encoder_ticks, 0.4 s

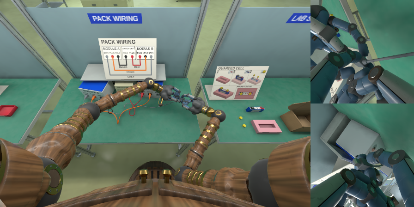R joints 90 -15 -56 110 56 -85 -160, 645 -220 126, 69 63 -34, -64 76 10, 0, tips 0 35 114, 25 0 180, -1 -8 139, -24 0 179. L joints 26 50 -87 79 101 -49 -41, 652 -192 124, -11 -84 -53, -36 53 -77, 0, tips 0 -34 115, 16 0 182, -1 8 140, -17 1 181. Torso joints 495. Base. Head 0 56. Camera 108 0 877, 56 0 -83, 0 -100 0
3076,1883,1414,3299,2688,1080,228,0,0,35,114,25,0,180,-1,-8,139,-24,0,179,2343,2618,1060,2942,3202,1490,1578,0,0,-34,115,16,0,182,-1,8,140,-17,1,181,495,0,0,2048,2049,2686

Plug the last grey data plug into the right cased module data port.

3041,1891,1465,3313,2706,1066,236,0,0,34,121,24,0,180,0,-16,127,-24,0,180,2343,2618,1059,2942,3201,1491,1579,0,0,-35,121,5,0,176,0,16,127,-5,1,176,495,0,0,2048,2048,2686
